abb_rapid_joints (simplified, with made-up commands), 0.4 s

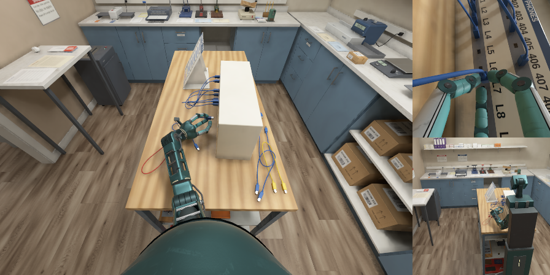R joints -18 29 74 -39 -57 94, 703 -1 69, 66 -75 -2, -47 -43 77, 15, tips 0 -8 153, 16 9 154, -17 10 153. Torso joints 651. Base. Head 0 50. Camera 107 0 642, 64 0 -77, 0 -100 0
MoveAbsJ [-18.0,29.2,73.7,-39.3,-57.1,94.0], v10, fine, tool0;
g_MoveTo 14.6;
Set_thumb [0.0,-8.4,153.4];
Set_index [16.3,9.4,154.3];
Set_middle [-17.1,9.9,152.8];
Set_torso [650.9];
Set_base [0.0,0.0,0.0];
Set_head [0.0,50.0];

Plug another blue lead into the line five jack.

MoveAbsJ [-16.7,33.4,64.1,-42.1,-50.8,99.6], v100, fine, tool0;
g_MoveTo 0.0;
Set_thumb [0.0,1.0,148.9];
Set_index [1.9,0.9,147.9];
Set_middle [-17.0,9.8,152.9];
